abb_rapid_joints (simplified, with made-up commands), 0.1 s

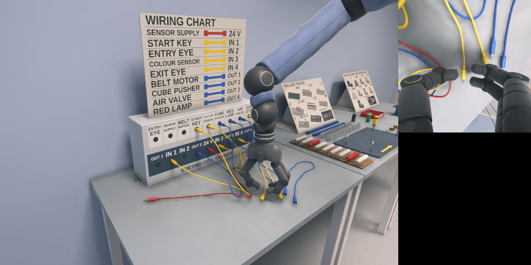R joints 80 52 -120 114 -61 -17 -42, 538 -332 32, -8 -2 -100, -98 -17 8, 23, tips 0 -24 159, 15 21 160, -15 22 160. Torso joints 845. Base. Camera 294 329 493, 58 -74 -36, -79 -61 -1
MoveAbsJ [79.8,52.3,-119.6,113.9,-60.6,-17.3,-41.7], v10, fine, tool0;
g_MoveTo 23.0;
Set_thumb [0.0,-24.0,158.6];
Set_index [15.2,21.5,160.1];
Set_middle [-15.2,21.6,160.0];
Set_torso [845.4];
Set_base [0.0,0.0,0.0];

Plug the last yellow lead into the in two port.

MoveAbsJ [78.9,52.6,-120.7,113.0,-57.8,-18.9,-44.2], v150, fine, tool0;
g_MoveTo 16.0;
Set_thumb [0.0,-21.8,158.6];
Set_index [15.2,17.6,160.2];
Set_middle [-15.2,17.7,160.0];
